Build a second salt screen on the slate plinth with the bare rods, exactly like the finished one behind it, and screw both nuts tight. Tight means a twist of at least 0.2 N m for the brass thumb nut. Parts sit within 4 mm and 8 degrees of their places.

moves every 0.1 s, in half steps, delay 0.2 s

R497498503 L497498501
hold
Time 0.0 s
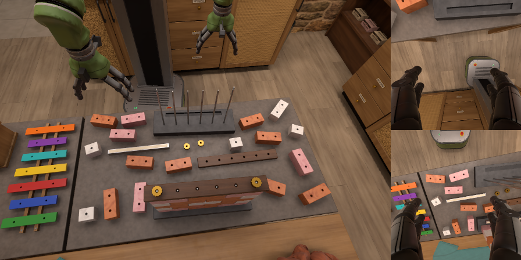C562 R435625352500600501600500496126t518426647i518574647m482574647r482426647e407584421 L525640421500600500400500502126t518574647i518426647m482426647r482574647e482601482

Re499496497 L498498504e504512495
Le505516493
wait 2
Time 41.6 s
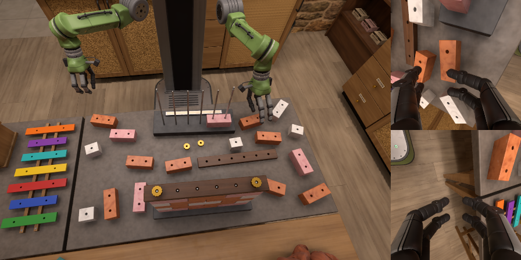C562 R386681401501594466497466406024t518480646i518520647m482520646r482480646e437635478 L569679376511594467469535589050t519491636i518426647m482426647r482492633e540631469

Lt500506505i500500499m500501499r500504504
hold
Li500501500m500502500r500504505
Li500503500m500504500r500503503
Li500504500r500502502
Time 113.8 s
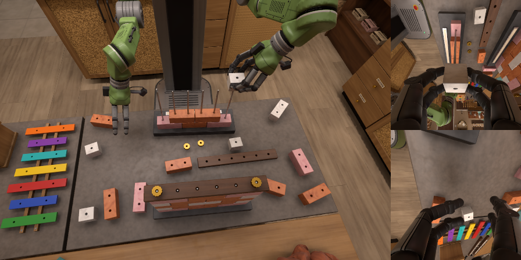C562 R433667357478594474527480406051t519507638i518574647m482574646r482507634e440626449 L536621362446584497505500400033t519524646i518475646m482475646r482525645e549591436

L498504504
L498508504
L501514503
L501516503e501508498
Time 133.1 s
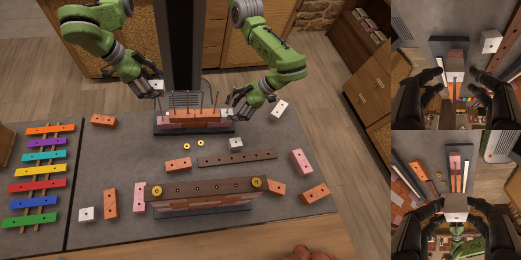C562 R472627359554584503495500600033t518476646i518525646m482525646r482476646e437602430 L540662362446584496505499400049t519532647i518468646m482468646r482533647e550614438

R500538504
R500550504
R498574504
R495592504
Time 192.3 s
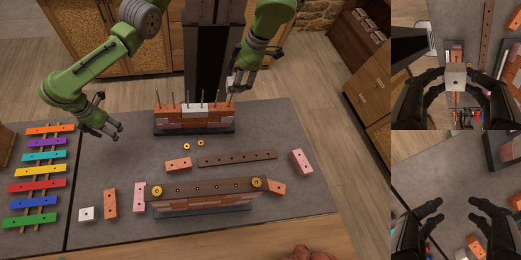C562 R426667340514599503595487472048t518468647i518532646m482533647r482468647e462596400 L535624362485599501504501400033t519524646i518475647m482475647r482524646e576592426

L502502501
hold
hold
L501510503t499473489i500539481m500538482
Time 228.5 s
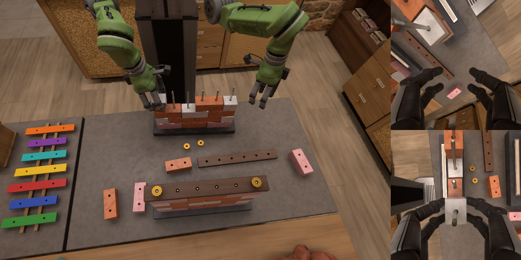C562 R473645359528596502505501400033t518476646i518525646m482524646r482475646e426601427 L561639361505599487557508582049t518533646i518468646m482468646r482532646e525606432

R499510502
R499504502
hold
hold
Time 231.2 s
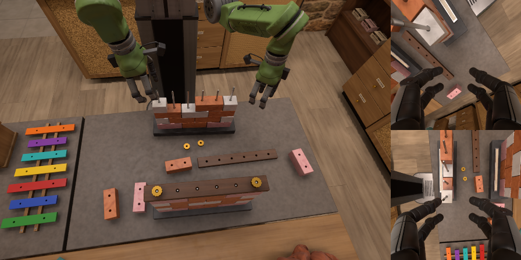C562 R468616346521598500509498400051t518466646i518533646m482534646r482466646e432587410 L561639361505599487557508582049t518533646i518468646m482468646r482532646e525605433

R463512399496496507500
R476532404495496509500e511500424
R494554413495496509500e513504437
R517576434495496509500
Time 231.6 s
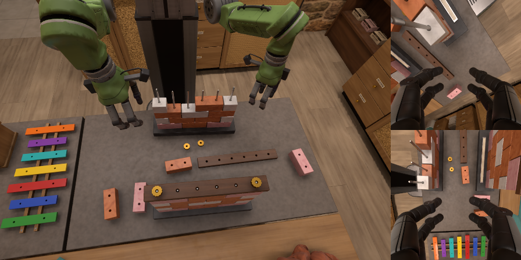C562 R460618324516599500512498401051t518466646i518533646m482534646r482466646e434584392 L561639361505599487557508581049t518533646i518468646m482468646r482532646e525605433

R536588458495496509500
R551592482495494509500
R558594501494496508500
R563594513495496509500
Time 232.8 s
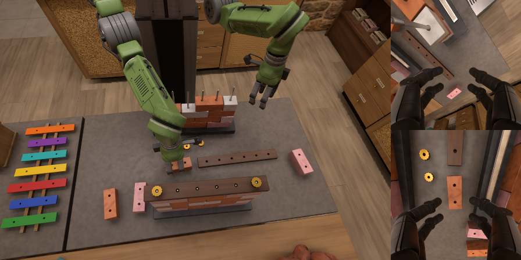C562 R488672316500600501520501402052t518466646i518533646m482534646r482466646e452597382 L562640361505599487557508582049t518533646i518468646m482468646r482532646e525605433

R501508503
hold
hold
R498512504
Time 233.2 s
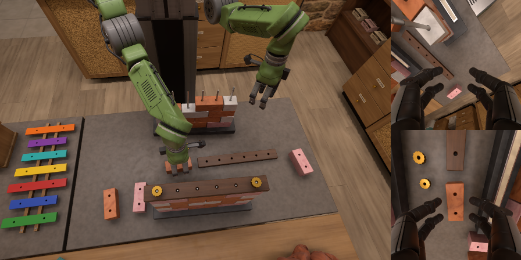C562 R490677316500600500520500402052t518466646i518533646m482534646r482466646e452598382 L562639361505599487557508582049t518533646i518468646m482468646r482532646e525605433

R498524504498498499500
R496532503
R497532501
R497526501
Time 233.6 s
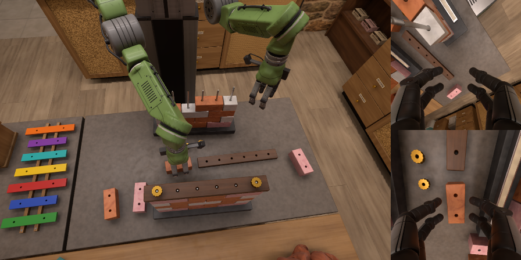C562 R490681317501600500521500402052t518466646i518533646m482534646r482466646e452598381 L562639361505599487557508582049t518533646i518468646m482468646r482532646e525605433

R499516502
hold
hold
R499498502
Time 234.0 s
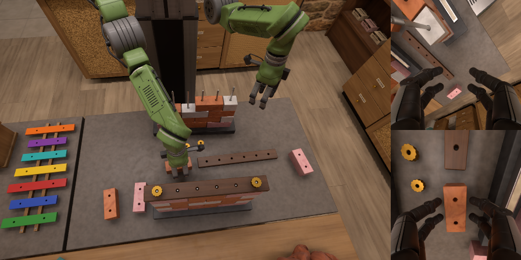C562 R489686317500600500521500402052t518466646i518533646m482534646r482466646e453598380 L562639361505599487557508582049t518533646i518468646m482468646r482532646e525605433

hold
Rt500502500i500498500m500498500r500502500
Rt500507500i500492500m500492500r500508500
Rt500511500i500488500m500489500r500512500
Rt500511500m500489500r500511500
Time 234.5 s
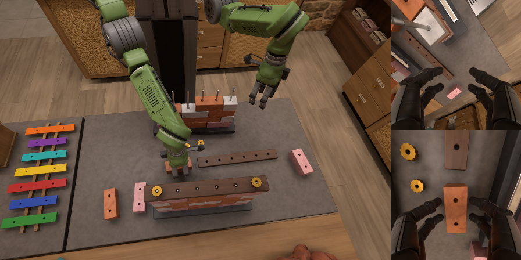C562 R490686317501600500521500402051t518466646i518533646m482534646r482466646e453599380 L562639361505599487557508582049t518533646i518468646m482468646r482532646e525605433

Rt500505499i500491498m500491498r500509498
Rt500515494i500475490m500477491r500524491
Rt500526489i500462481m500463482r500537482
Rt500527488i500461480m500462481r500539480
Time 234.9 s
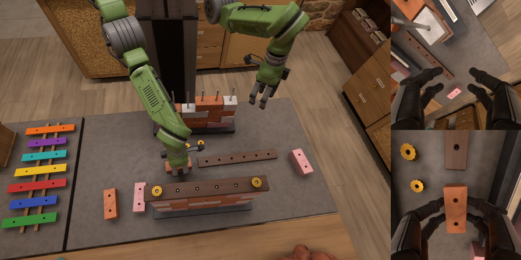C562 R490686317501600500521499402036t518474646i518526647m482526646r482474647e453599380 L562639361505599487557508582049t518533646i518468646m482468646r482532646e525605433

hold
R497488501r500538481
R497480501
R497466501
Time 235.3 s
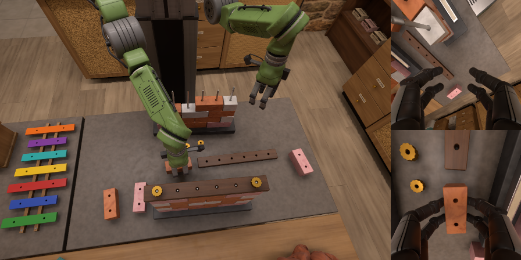C562 R490686317501600500521500402033t518475645i518525646m482525646r482475646e453599380 L562640361505599487557508582049t518533646i518468646m482468646r482532646e525605433

R498454504e493502510
R498442504e493502510
R498442504e494498506
R498460504
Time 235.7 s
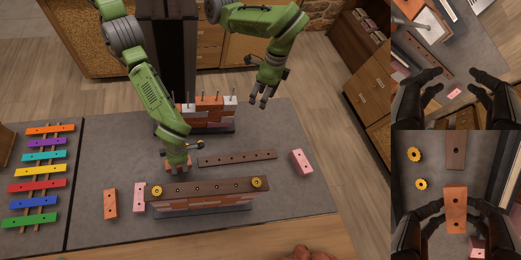C562 R489679317501600499521499402033t518475645i518525646m482525646r482475646e451599383 L562639361505599487557508582049t518533646i518468646m482468646r482532646e525605433

hold
R499496502
hold
hold
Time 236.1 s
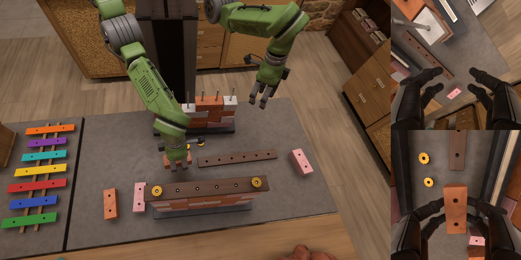C562 R489673317501600499521499402033t518475645i518525646m482525646r482475646e451599384 L562639361505599487557508582049t518533646i518468646m482468646r482532646e525605433

hold
R492464511502502501500
R487432520502504501500
R485410524502506501500
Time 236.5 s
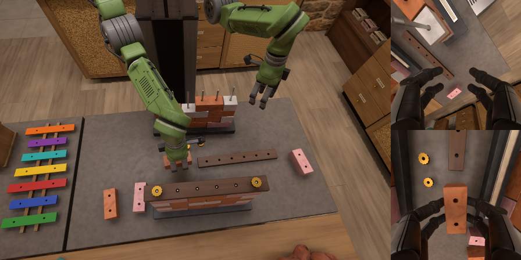C562 R489672317500600500521500402033t518475645i518525646m482525646r482475646e451599384 L562640361505599487557508582049t518533646i518468646m482468646r482532646e525605433

R482404525504506502500
R483398527504506502500
R485400533504506502500
R490400540502506501500
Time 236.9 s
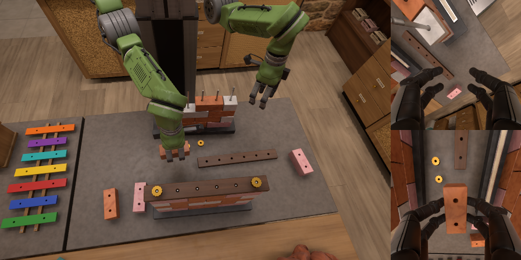C562 R487656321500600501517501401033t518475645i518525646m482525646r482475646e449597388 L562639361505599487557508582049t518533646i518468646m482468646r482532646e525605433

R497404548502506501500
R505416559502506501500
R513434573502506501500
R524456587502506501500
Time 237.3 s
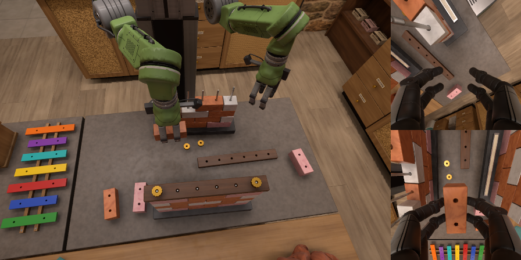C562 R485633331500600501512501401033t518475645i518525646m482525646r482475646e446588396 L562640361505599487557508582049t518533646i518468646m482468646r482532646e525605433

R529474595501506498500
R521478593501506498500e484496551
R510476583501506498500e484502543
R502486560e485504533
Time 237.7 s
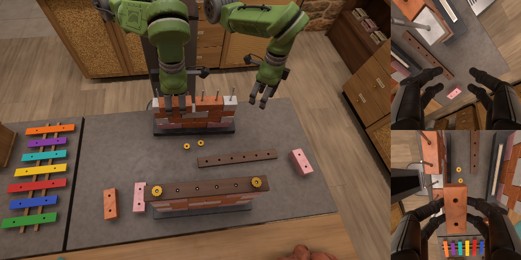C562 R491625349501600500508500400033t518475645i518525646m482525646r482475646e443585407 L562639361505599487557508582049t518533646i518468646m482468646r482532646e525605433

R497498539502502501500e490510519 Le500498500
R496502520502502501500
hold
hold
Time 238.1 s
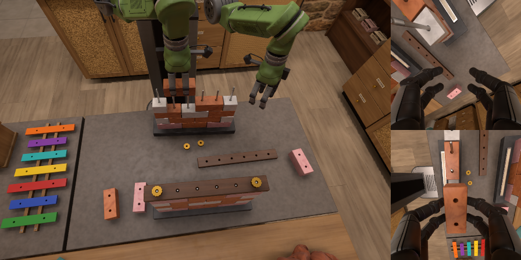C562 R491623360501600499505499400033t518475645i518525646m482525646r482475646e441587412 L561639361505599487557508582049t518533646i518468646m482468646r482532646e525605432

hold
R500496504
R501498507 L498498504
hold
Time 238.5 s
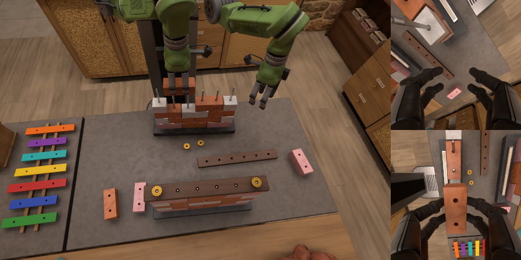C562 R491623360501600500505500400033t518475645i518525646m482525646r482475646e441587412 L562640361505599487557508582049t518533646i518468646m482468646r482532646e525605433

R498502504
R497510501
R500514500
R499508502
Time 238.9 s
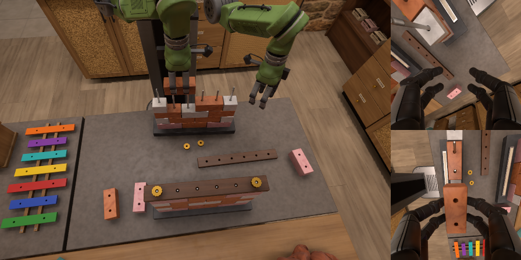C562 R492624361501600500505500400033t518475645i518525646m482525646r482475646e441588413 L561639361505599487557508582049t518533646i518468646m482468646r482532646e525605433

hold
R498498504
hold
R499498502
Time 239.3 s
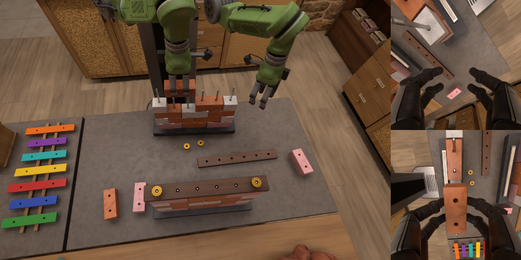C562 R492626361501600500505500400033t518475645i518525646m482525646r482475646e440589413 L562639361505599487557508582049t518533646i518468646m482468646r482532646e525605433

R497508501
R497522501497500501500
R498546504
R500564504e494534508 Le500498500
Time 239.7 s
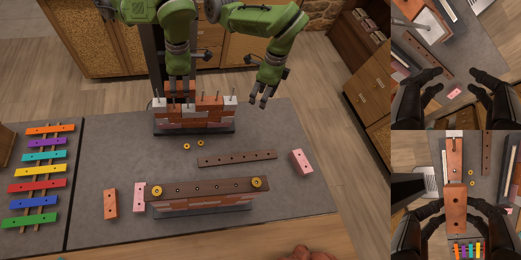C562 R492628360501600500505500400033t518475645i518525646m482525646r482475646e440591413 L562639361505599487557508582049t518533646i518468646m482468646r482532646e525605433

R498570504
R496562503
R499546502
R499532502
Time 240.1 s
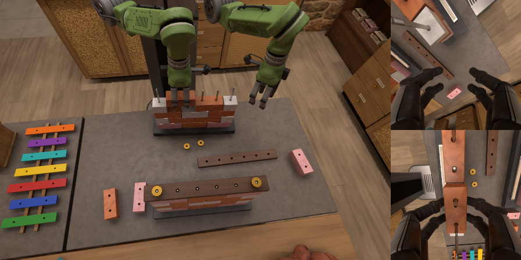C562 R492643361500600499505499400033t518475645i518525646m482525646r482475646e439598414 L562639361505599487557508582049t518533646i518468646m482468646r482532646e525605433

R498520504
R498510504
hold
R499498502
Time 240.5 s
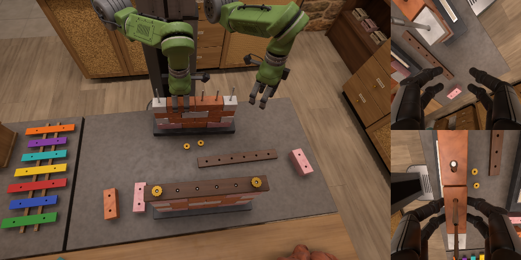C562 R492648361501600499505499400033t518475645i518525646m482525646r482475646e438601415 L562639361505599487557508582049t518533646i518468646m482468646r482532646e525605433

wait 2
R499500502t500513496i500479493m500480493r500521493
Rt500501500i500499500m500499500r500501500
Rt500499500i500501500m500501500r500499500
Rt500499500i500501500m500501500r500499500
Rt500498500i500501500m500501500r500499500
Rt500498500i500502500m500502500r500498500
Rt500496500i500504500m500503500r500496500
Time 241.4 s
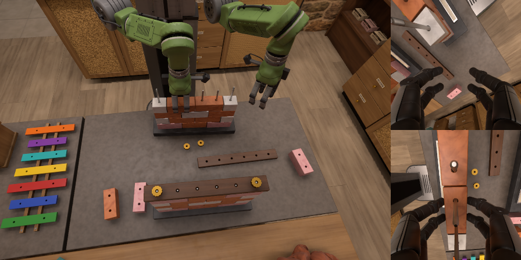C562 R492648361501600499505499400039t518473646i518527646m482527646r482473646e438601415 L561639361505599487557508582049t518533646i518468646m482468646r482532646e525605433

Rt500498500i500503500r500497500
Rt500498500i500503500m500503500r500497500
hold
Rt500498500
Ri500501500
